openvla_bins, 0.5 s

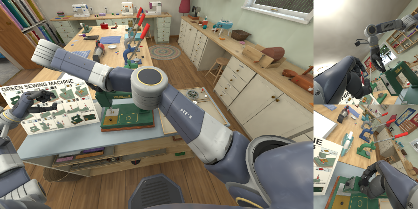R -299 -93 536, 0 65 76, 18 -75 63, 18, tips 13 26 124, 24 58 125, 5 61 125, -10 43 56, -22 42 51. L -451 -22 475, 68 -20 71, -29 81 51, 12, tips 17 -28 106, 17 -66 108, 6 -43 74, -10 -40 66, -21 -39 59. Base. Head -11 50. Camera 623, 0 -64 -76

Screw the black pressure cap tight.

128 128 128 128 128 128 78 124 104 135 130 141 131 128 143 133 128 128 128 128 128 128 128 128 128 128 128 128 31 128 128 128 128 128 128 128 128 128 128 128 128 128 128 128 128 128 128 128 128
